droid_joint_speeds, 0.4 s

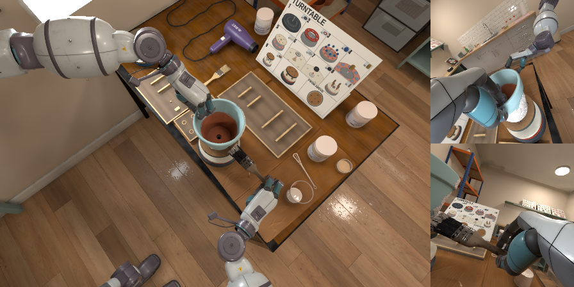R joints 62 40 -81 107 -35 -61 113, 738 -46 857, 67 24 -70, 74 -16 65, 14, tips 21 42 152, 33 76 153, 8 76 153. L joints 99 61 -89 93 -59 51 123, 716 267 996, 4 -13 -99, -29 95 -14, 0, tips 21 -47 152, 33 -66 154, 9 -67 154. Torso joints 507. Base. Camera 513 -40 1695, 22 26 -94, 73 -68 -1

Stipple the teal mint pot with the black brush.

[-0.03, -0.05, 0.01, 0.02, 0.00, -0.12, -0.05, 1.00, 0.000, 0.000, 0.000, 0.000, 0.000, 0.000, 0.000, 0.000, 0.000, 0.00, 0.00, 0.00, 0.00, 0.00, 0.00, 0.00, 1.00, 0.000, 0.000, 0.000, 0.000, 0.000, 0.000, 0.000, 0.000, 0.000, 0.000, 0.000, 0.000, 0.000]
